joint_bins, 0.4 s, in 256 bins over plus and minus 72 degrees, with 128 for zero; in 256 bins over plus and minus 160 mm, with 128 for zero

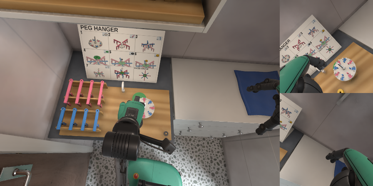R joints 80 37 -52 121 -121 111 -115, 422 -89 414, 0 0 -100, 100 0 0, 96, tips 15 -12 123, 24 105 124, 6 106 125, -10 40 66, -21 39 59. L joints 8 -2 4 143 0 -114 -4, 369 222 252, 0 0 -100, -100 0 0, 96, tips 15 12 123, 24 -105 124, 6 -106 125, -10 -40 66, -22 -39 60. Torso joints 416. Base. Camera 256 215 747, 40 2 -92, 18 -98 6

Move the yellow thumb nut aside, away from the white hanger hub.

135 125 131 124 132 133 127 255 128 128 128 128 128 128 128 128 128 128 128 128 128 128 128 129 133 127 129 132 127 133 255 128 128 128 128 128 128 128 128 128 128 128 128 128 128 128 107 128 128 128
